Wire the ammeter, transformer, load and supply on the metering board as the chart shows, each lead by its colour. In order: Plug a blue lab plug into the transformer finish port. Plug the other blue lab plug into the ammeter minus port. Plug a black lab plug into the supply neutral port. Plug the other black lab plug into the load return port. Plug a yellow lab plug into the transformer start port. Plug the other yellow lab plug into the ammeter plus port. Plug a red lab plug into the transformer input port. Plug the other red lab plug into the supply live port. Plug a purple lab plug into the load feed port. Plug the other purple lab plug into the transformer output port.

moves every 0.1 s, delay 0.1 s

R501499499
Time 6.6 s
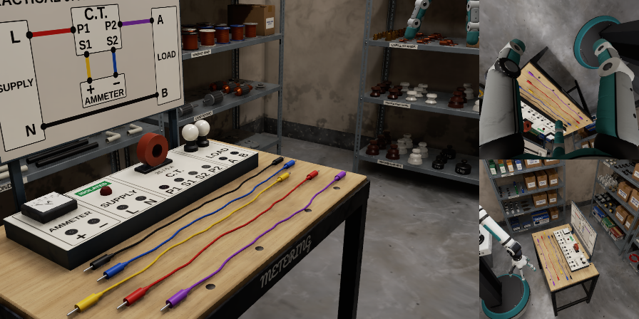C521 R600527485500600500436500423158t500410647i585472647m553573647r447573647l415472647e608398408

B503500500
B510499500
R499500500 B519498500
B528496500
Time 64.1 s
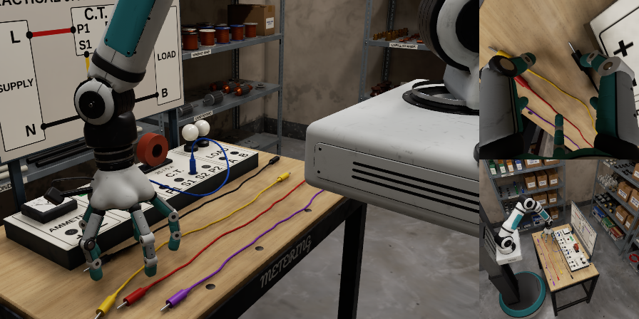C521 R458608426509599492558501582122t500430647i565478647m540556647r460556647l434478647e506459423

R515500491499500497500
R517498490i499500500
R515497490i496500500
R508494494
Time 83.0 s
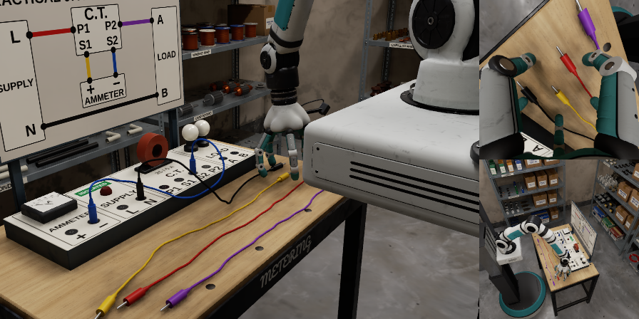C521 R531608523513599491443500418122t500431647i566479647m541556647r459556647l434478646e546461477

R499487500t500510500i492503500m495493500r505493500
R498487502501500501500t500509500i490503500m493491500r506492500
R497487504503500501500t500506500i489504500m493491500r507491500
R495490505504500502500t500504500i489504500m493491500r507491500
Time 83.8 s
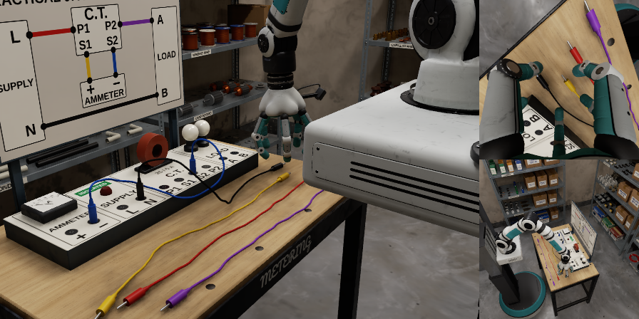C521 R527600527509600499442504418081t500447647i544486647m527538647r473538647l434478646e547455473

R492500508504500503500t500511500i489503500m493490500r507490500
R493501507503500502500t500511500i495502500m497496500r503496500
R495502506503500502500t500511500i495502500m497496500r503496500
R497502504t500502500i496502499m497496499r503496499l505502501
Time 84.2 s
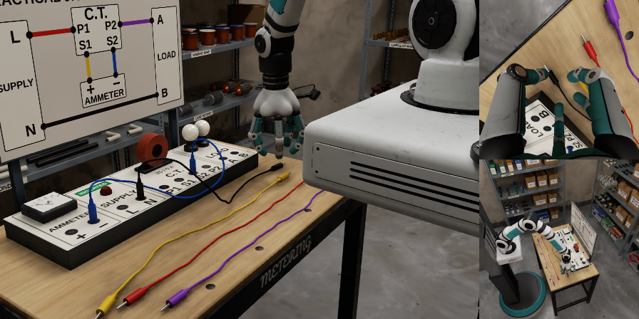C521 R523600532505600505442507419056t500462647i533489647m520528647r479529647l434478646e546456473

R499502502t500508496i484505494m490487494r510486494l519506499
R500501501501500500500t500503500i499500500m499500500r500499500l503501500
Rm502503501r498503501l501500499
Rt500500502l499500500
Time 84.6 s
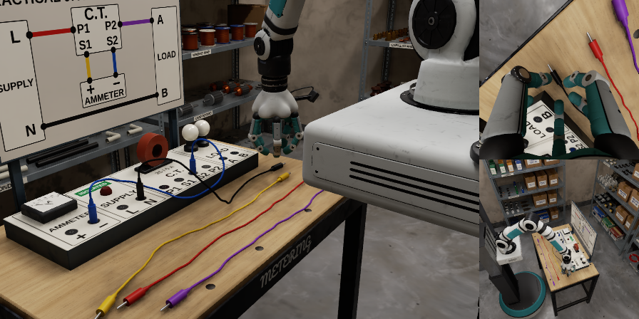C521 R523601533504600506442507419042t500467646i526492645m516522645r484522645l443481647e546457474

Rl505502500
Rm501501501l509503501
Ri501500500l510503500
Rl511504500
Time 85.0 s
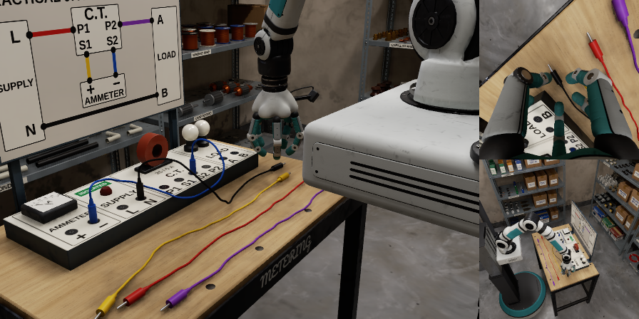C521 R523601533504600506442507419049t500467647i530490646m519526646r481526646l448483647e546457474

Rl511504500
R499505500500504500500l511504500
R498514502500509500500l511504500
R499518502500508500500t500504499i495501499m497496498r502496499l504501499
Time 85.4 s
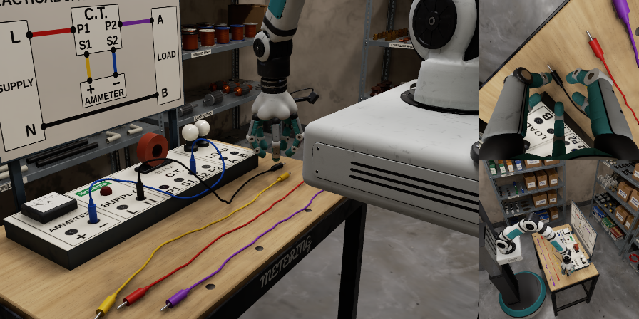C521 R522604533505600506437507423049t500467647i531490646m519526647r481526646l462488647e545459475

R500516500t500500499i500499500m500500499r500500501l507502500
R501513499t500499500i501500500m501501500r500501500
R501510499
R501508499m501501501r499501500
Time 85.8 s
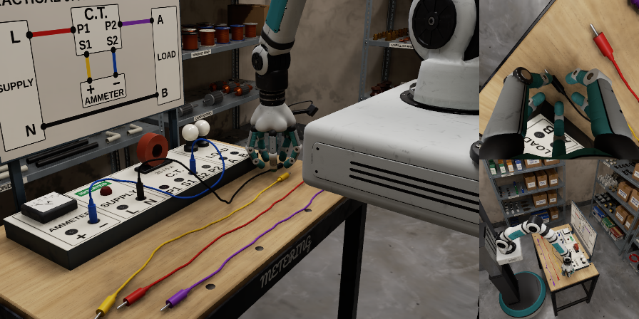C521 R522611533505600505435507425048t500468646i531490646m519526646r482526646l468490647e544464478

R501505500
R500504499
Rt500501500
Rt500501500i498500500m498498500r500498500l503501500
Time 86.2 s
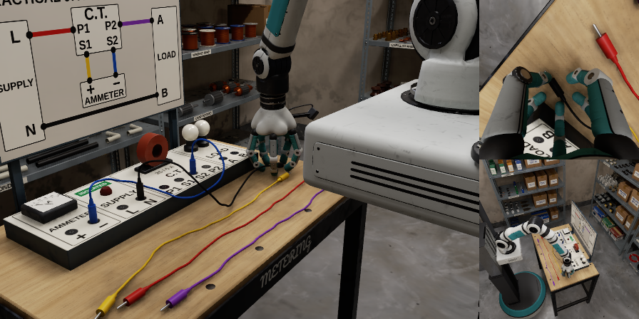C521 R522612533505600506435508424049t500466647i531490646m519526647r483526646l469490647e543464479

Rt500499500i496501500m497496500r501496500l505502500
Rt500499500i496501500l505502500
Rt500501500i496501500m497496500r502496500l505502500
Rt500500501i496501500m497496500r502497500l505501499
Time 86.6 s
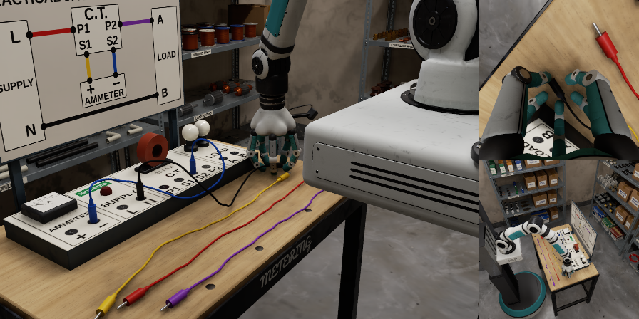C521 R522612533505600506435508425044t500466646i527491646m517522646r484522646l474492647e543464479

Rt500499500i496502500m497496500r502497500l505501499
Rt500499500i496502500m497496500r502497500l505501500
Ri495502500m497496500r502497500l504501500
Ri495501500m497496500r502496500l504501500
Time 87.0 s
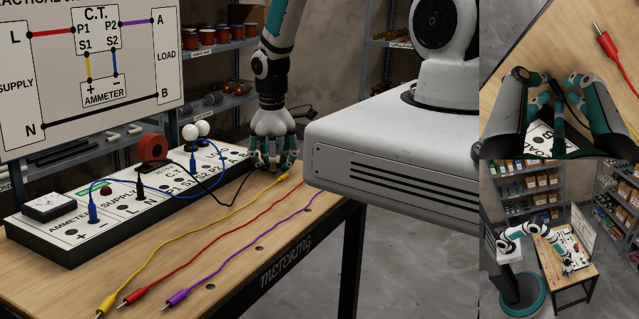C521 R522612533505600506435508425038t500465646i523493647m514518646r486519646l479493647e543464479

Ri495501500m497496500r502496500l505502500
Ri495501500m497496500r503496500
Ri495502500m497496500r503497500l505502500
Ri495502500m497496500r503496500l505502500
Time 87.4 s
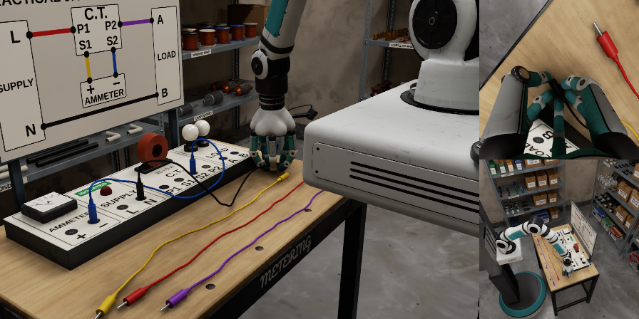C521 R522612533505600506435508425031t500465646i517494647m510514647r489515646l484495647e543464479

Ri495502500m497496500r503496500l505502500
Ri495502500m500500499r503496500l505502500
Ri499500499m500501499r503496500l501500499
R502500499t500502500i496501498m497497499r502498499l504501498
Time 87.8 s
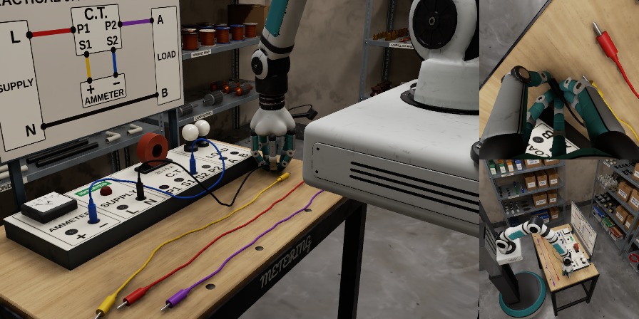C521 R522612533505600506435508425027t500465647i514496648m509512647r492512647l488496648e543464479

R502496499t500505498i492503495m494492496r504495496l508502495
R501489499
R501479499t500504499
R501476499r503496497
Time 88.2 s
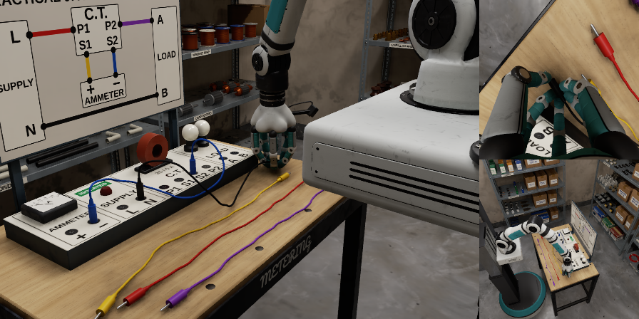C521 R522609533505600505435507425024t500466646i513496647m508511647r492511646l488496647e544463478

R500485499
Rm496495497
hold
R501499500
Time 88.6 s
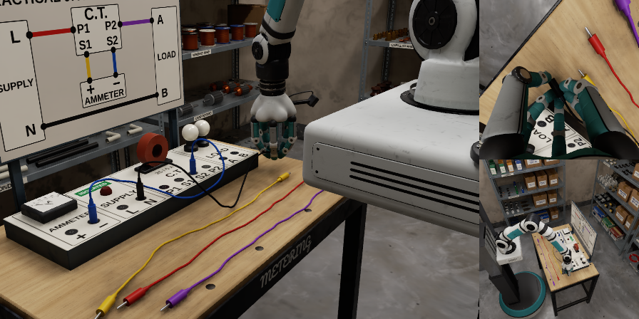C521 R522604533505600505435507425025t500466647i513496647m508511647r492511646l488496647e545459475

hold
hold
R497490496
R492479493499499501500t500509496i485504491m491488492r507490493l514505491
R488473492495491504500t500517493i475508483m485480484r513482486l524508483
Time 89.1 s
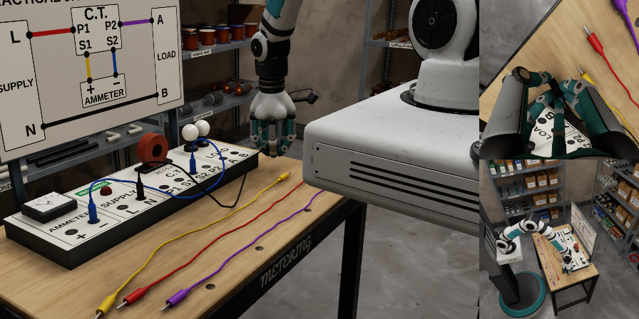C521 R521601532505600505435507424024t500466647i513496647m508511647r492511646l489496647e545458474

R484472494490482507500t500523489i469510475m481474476r517476478l531510475
R482476499486477509500r517477479
R480483503483474509500i470509476m482476477
R479489508481473508500i473510479m485479480r515480482l527511478
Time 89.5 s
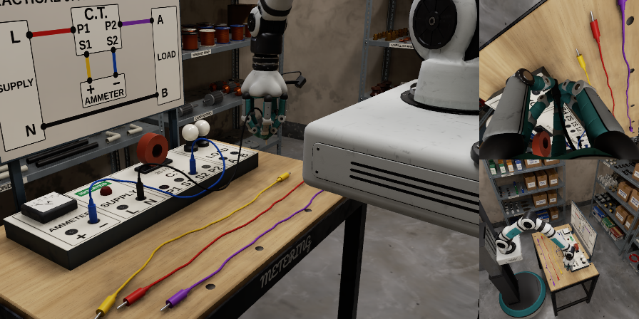C521 R513590530496599489459488410010t500475643i508496644m504505643r495505642l493496644e547454472

R477492510481474506500
R476495511485479504500i472510478
R476497511490486502500t500515492i472510477m484479479r516480480l527512477
R481501509494493501500
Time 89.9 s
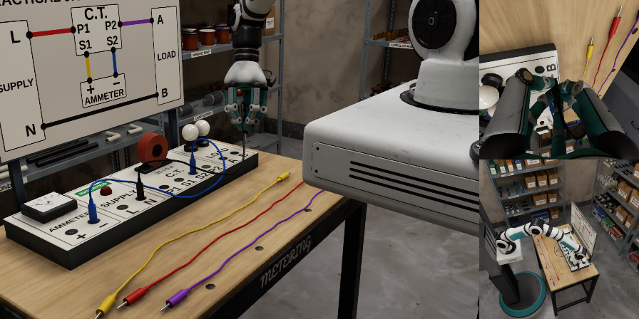C521 R503587534497593463493463407010t500475643i509496645m505505644r495505643l493495645e542468481

R487505506
R494504502
R498501500
hold
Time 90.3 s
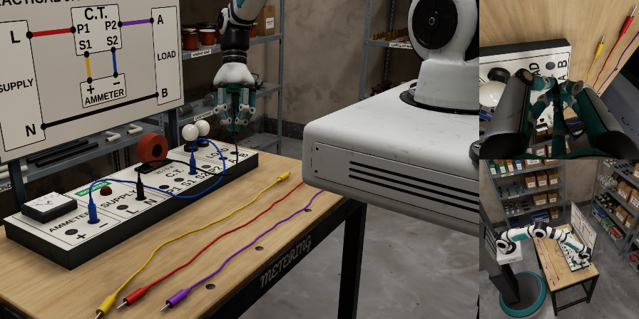C521 R497588536498591459497459409010t500475643i508496645m505505644r495505643l493495645e538477484

hold
hold
hold
hold
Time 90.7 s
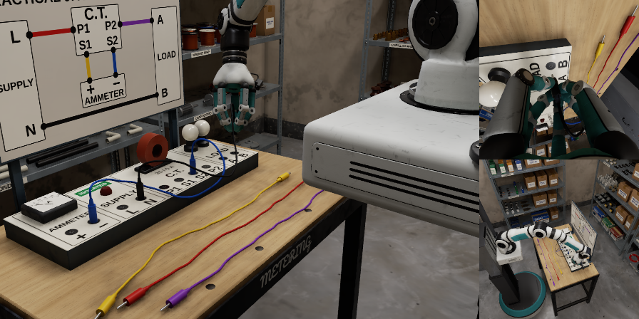C521 R497588536498591460497459409010t500475643i508496645m505505644r495505643l493495645e538477484

R504507500506500499500
R506515500510500498500
R502513497507500498500
R498508495
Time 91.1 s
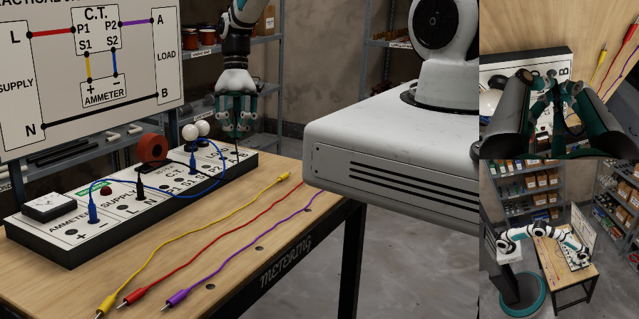C521 R499593536500595468496468405010t500475643i508496645m505505644r495505643l493495645e538475483

R497507494
R498506494
R499505496
R500504499
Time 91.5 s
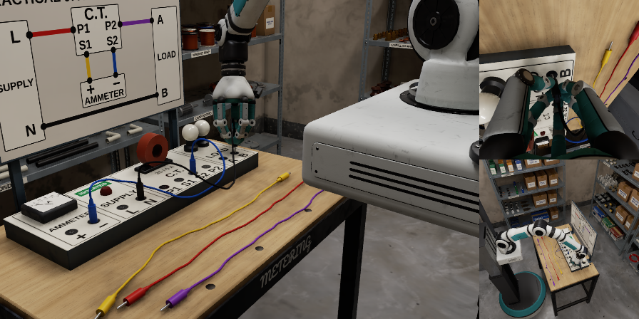C521 R497596535500595469496469405010t500475643i508496645m505505644r495505643l493495645e537475483

hold
hold
hold
R501503500
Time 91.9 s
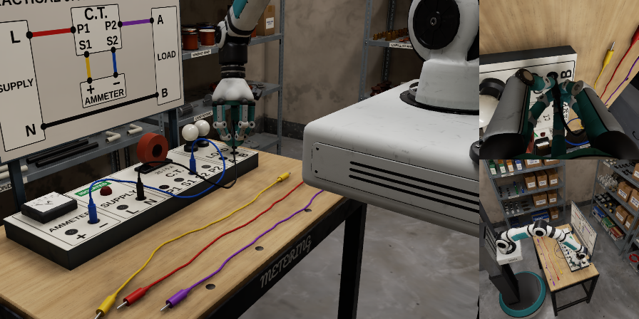C521 R497597535500595469496469405010t500475643i509496645m505505644r495505643l493495645e536476483

R501507500
R502510500
R501510500
R501509499
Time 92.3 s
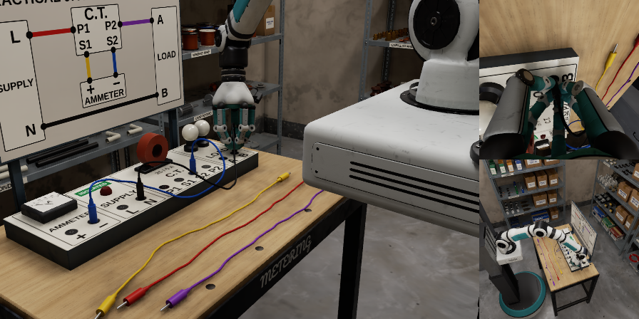C521 R497600535500595469496469405010t500476643i508497645m505506644r495505643l493496645e536478484

R501510499l527511477
hold
Rt500514493
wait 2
R502502499
R502499499
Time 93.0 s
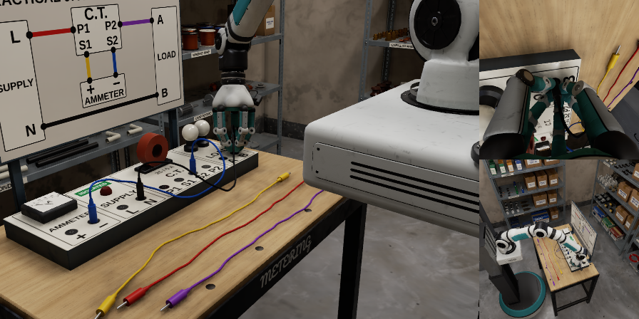C521 R497601535500595469496469405009t500476642i509497645m505506644r495506643l493496645e536479484

R501497499
R501496499m483478479
hold
Rl528512476
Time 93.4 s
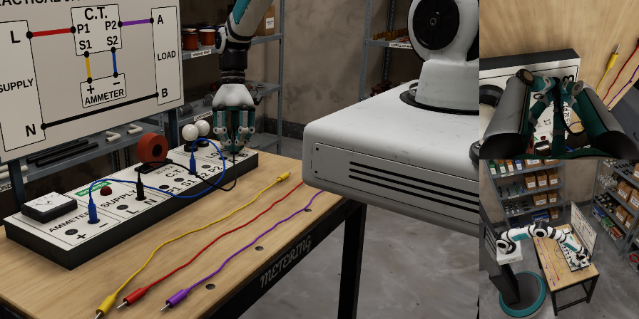C521 R497600535500595469496469405010t500475643i509496645m504505644r495505643l493495645e536478484

Ri471510476
hold
Rm483478478
R501501500
R501503500i472510477m484479479r516480481l527512477
R501503499t500511495i481507485m490487487r510488488l518508485
Rt500504500i501501496m502503497r499504498l498501496
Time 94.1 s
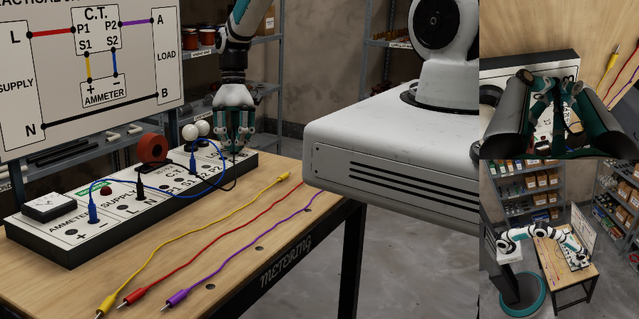C521 R497601535500595469496469405010t500475643i508496645m504505644r495505643l493496645e536478484

Rt500498503i515496501m510515502r490515503l483496501
Rt500497503i516495502m511515503r490515503l482495502
Rt500497503i514494503l484495503
Rt500496503i507497501l492498501
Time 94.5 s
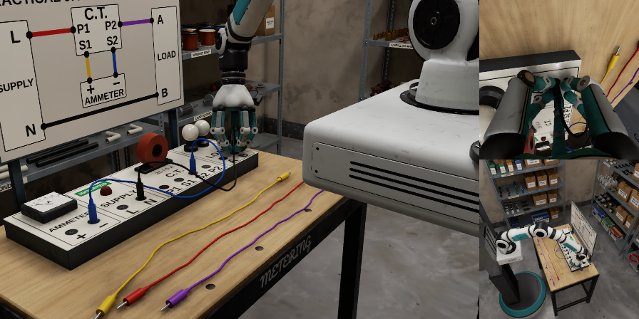C521 R497601535500595469496469405027t500476645i519494645m512516645r488517645l481494645e536478484

Rt500495503
R501502498
R501501499t500494502
R502500501t500494502
Rt500493502
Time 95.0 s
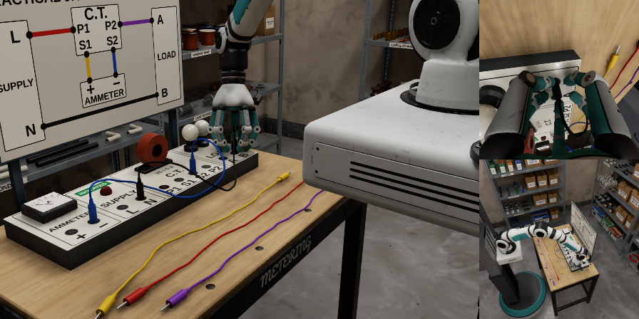C521 R497600535500595469496469405037t500475646i526491646m516522647r484522646l474492646e536478484

Rt500494502
hold
hold
R500498499t500494502
R500494499t500494502
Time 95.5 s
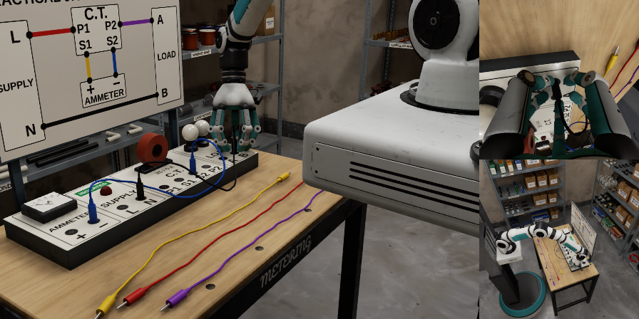C521 R498600536500595469496469405038t500473646i526491646m516522647r484522646l474492646e536479484

R501484499t500496502
R501473499t500500499i502499500m501502499r498502500l498499500
R502460498t500499498i505499500m503504499r497504500l495498500
R506452496502502500500m503504500
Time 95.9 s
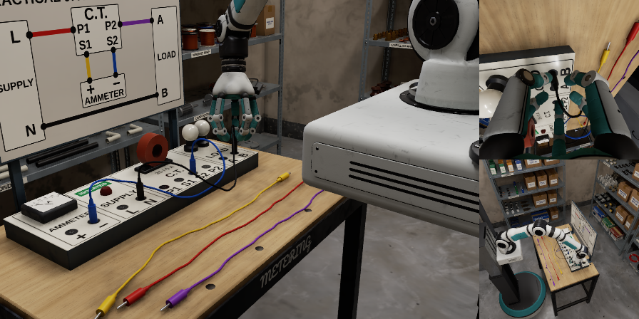C521 R498591536500595469496469405043t500468648i527491646m516523646r483523646l473491646e537474482

R518461488507508500500t500499499i503499500
R530476479511514499500
R537493473513517497500
R540509471515519496500
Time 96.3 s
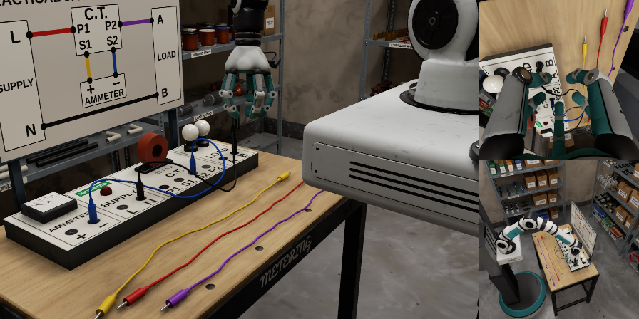C521 R507577530497598482481481404049t500467646i531490646m519526646r481526646l469490646e544455472

R539523472515520495500
R535530475514519494500
R524534482510513495500
R514535489506507497500
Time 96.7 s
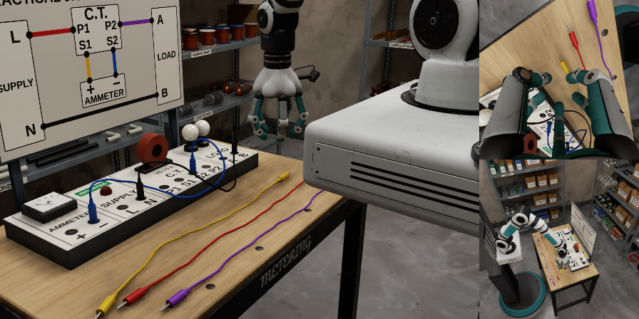C521 R523588519502600503453504412049t500467646i531490646m519526647r481526646l469490646e550445462

R507531495
R503523498
R502512499
hold
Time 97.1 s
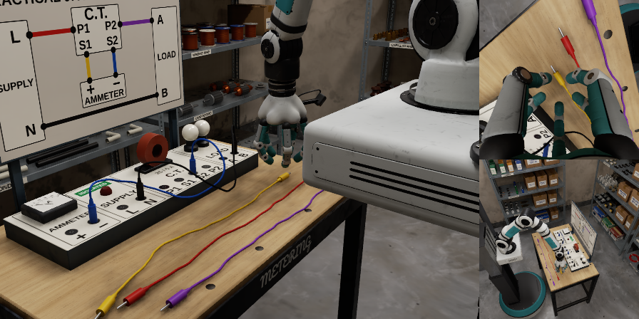C521 R526601518504600507450508414049t500467646i531490646m519526647r481526646l469490646e547450467

R501499499
hold
R500500500500501500500
R498507498500505500500
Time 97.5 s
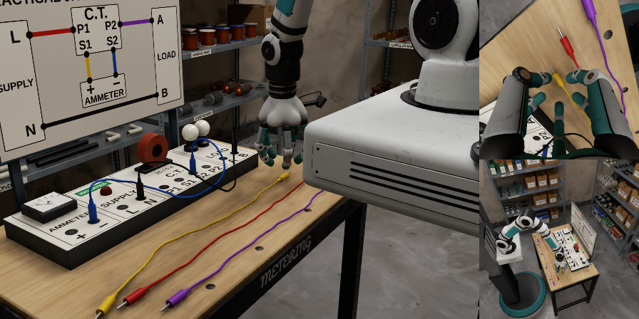C521 R526601518504600507450508414049t500467646i531490646m519526647r481526646l469490646e547450468

R497515497500509500500
R497517497500508501500
R499516499
R501513499
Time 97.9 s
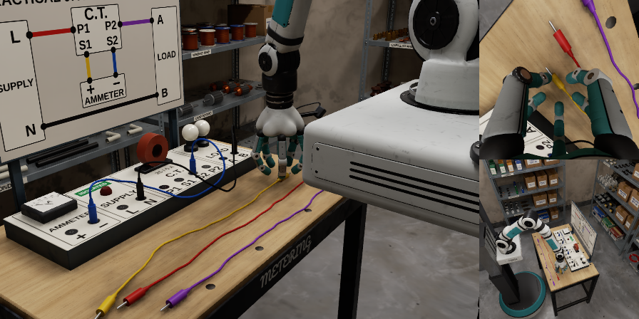C521 R525607517504600506441507419049t500467646i531490646m519526647r481526646l469490646e545454470

R501510500
R501507499
R501505499
hold
